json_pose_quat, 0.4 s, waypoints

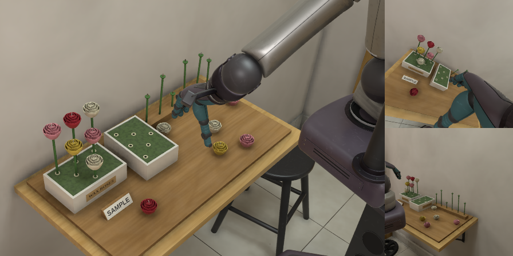R 250 412 1073, 0 0 -100, 100 0 0, 96, tips 15 -12 123, 21 106 124, 4 106 125, -13 107 122, -28 104 102. Base. Camera -454 1002 1848, 58 -49 -65, -59 -80 7
{"arm": {"position": [0.250, 0.412, 1.073], "rotation": [0.000, 0.707, 0.707, -0.002], "gripper": 0.096, "thumb": [0.015, -0.012, 0.123], "index": [0.021, 0.106, 0.124], "middle": [0.004, 0.106, 0.125], "ring": [-0.013, 0.107, 0.122], "little": [-0.028, 0.104, 0.102]}, "base": [0.000, 0.000, 0.000]}

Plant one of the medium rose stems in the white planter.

{"arm": {"position": [0.249, 0.411, 1.074]}, "base": [0.023, 0.018, 0.001]}
